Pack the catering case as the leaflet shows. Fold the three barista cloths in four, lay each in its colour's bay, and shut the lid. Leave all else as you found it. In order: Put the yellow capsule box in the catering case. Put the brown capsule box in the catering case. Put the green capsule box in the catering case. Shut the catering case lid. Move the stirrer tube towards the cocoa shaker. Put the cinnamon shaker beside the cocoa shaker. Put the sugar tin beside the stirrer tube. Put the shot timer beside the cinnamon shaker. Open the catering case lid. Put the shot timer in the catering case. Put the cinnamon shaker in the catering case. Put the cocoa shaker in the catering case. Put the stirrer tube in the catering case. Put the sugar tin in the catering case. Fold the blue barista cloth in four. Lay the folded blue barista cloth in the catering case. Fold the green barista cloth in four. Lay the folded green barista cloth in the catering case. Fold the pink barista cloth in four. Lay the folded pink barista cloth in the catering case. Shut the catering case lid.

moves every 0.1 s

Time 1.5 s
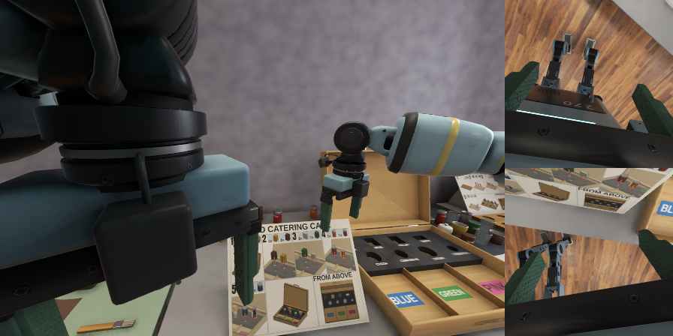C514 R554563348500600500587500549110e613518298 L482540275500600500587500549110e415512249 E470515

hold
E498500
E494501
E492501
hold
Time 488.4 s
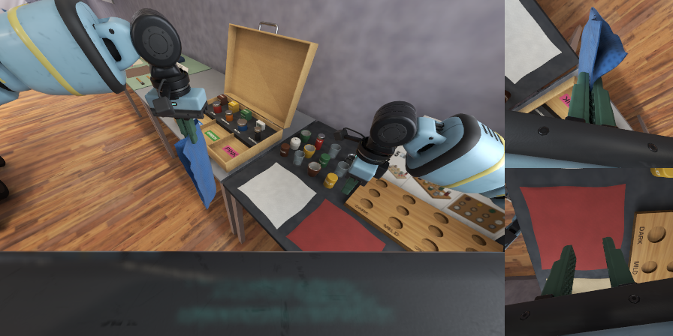C548 R568605322500600500562500578033e627566275 L458573337500600501401500510003e392524298 E500549

B514526485
B514527484
B515529483
B516531482
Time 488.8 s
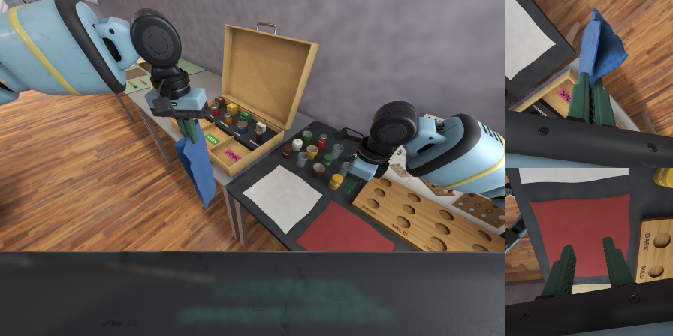C548 R568605322500600500562500578033e627566275 L458573337500600501401500510003e392524298 E500549

B516532481
B516532480
B517533480
B518535479
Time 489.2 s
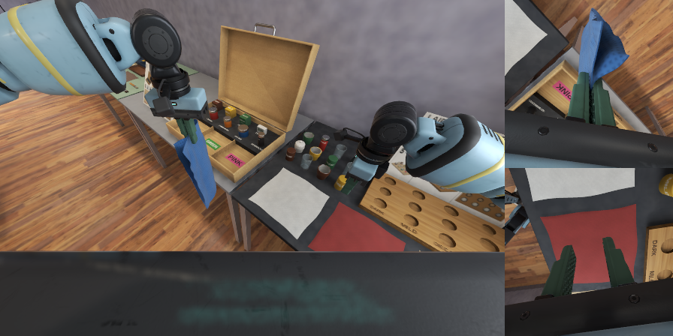C548 R568605322500600500562500578033e627566275 L458573337500600501401500510003e392524298 E500549

B519536479
B519536479
B520537478
B520537477
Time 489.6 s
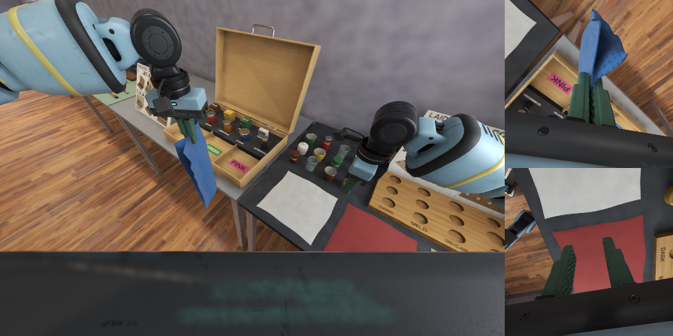C548 R568605322500600500562500578033e627566275 L458573337500600501401500510003e392524298 E500549

B520538477
B520539477
B520539477
B520539476
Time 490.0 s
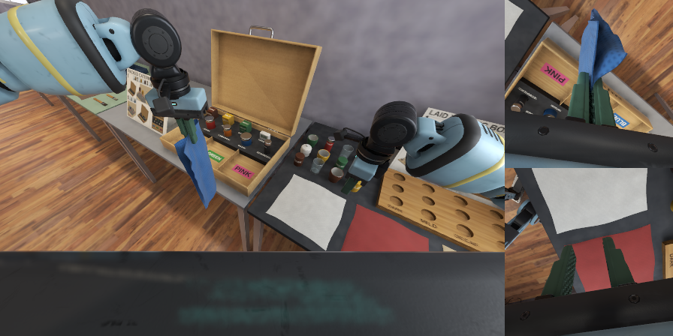C548 R568605322500600500562500578033e627566275 L458573337500600501401500510003e392524298 E500549

B521540476
B521540476
B521540476
B521539477
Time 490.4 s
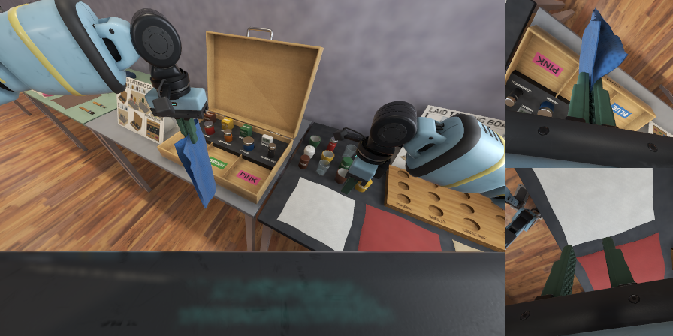C548 R568605322500600500562500578033e627566275 L458573337500600501401500510003e392524298 E500549

B521540477
B520540476
B520539476
B520538477
